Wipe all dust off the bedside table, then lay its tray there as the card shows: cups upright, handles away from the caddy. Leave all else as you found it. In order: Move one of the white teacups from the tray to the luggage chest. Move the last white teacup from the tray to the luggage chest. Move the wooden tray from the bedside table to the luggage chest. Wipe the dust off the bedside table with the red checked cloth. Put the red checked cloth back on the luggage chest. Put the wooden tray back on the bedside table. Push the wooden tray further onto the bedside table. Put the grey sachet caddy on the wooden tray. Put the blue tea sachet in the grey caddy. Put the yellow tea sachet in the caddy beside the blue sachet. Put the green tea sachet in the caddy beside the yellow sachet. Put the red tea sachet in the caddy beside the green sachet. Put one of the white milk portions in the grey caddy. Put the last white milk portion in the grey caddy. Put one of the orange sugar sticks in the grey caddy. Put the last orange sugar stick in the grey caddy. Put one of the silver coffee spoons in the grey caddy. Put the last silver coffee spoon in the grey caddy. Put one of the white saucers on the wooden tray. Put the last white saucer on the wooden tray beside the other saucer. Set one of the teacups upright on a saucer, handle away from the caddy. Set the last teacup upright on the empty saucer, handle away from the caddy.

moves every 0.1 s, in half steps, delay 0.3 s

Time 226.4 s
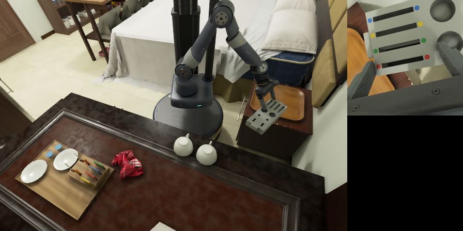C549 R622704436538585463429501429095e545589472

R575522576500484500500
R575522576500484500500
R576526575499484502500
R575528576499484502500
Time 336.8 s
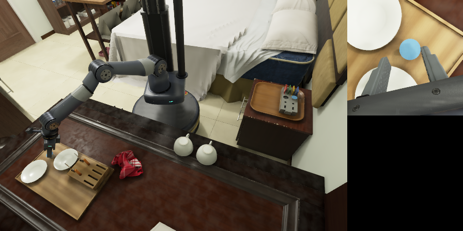C549 R311710372455587479458500591049e395633441

hold
R488508503500502500500
R475518506
R475528506
R485530504
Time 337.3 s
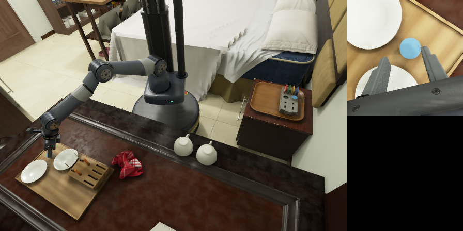C549 R311710372455587479458500591049e395632441

R493522502
R497508500500500503481
hold
R502500501
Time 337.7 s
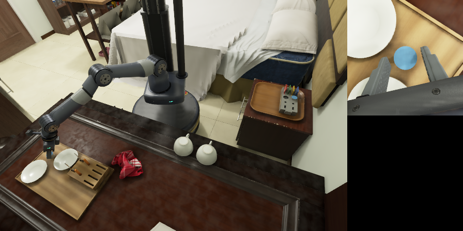C549 R307716373455587479459500591049e392640440

hold
hold
hold
R500496500
